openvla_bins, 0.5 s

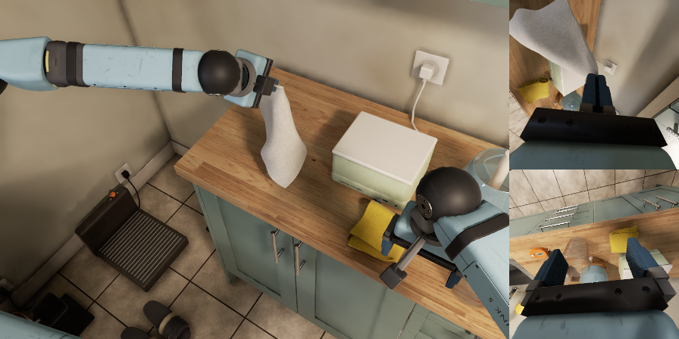R 265 142 688, 10 62 77, -82 -39 42, 94. L 25 -174 869, 50 -8 86, 31 -91 -26, 3. Camera 1775, -10 -62 -77

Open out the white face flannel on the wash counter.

128 128 128 128 128 128 255 127 127 126 128 128 128 1
